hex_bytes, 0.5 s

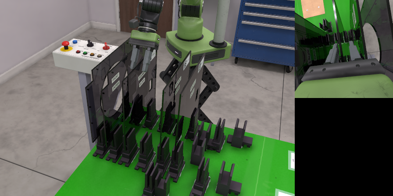R -31 496 914, -21 83 -51, -92 0 39, 34. Camera 832, 0 57 82, 100 0 0

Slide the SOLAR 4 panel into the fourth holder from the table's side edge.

7FE7FE809800800800FF4
